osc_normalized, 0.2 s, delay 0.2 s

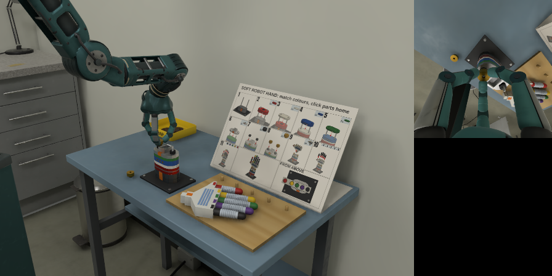R 476 -104 132, 0 0 -100, -22 -98 0, 18, tips 0 -17 151, 16 9 151, -15 8 151. Base. Camera -506 -655 590, 86 34 -38, 37 -93 -1

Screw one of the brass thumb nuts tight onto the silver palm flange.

[0.000, 0.000, 0.000, 0.000, 0.000, 0.000, 0.67, 0.000, -0.022, -0.002, 0.019, 0.013, -0.005, -0.013, 0.009, -0.002, 0.000, 0.000, 0.000]
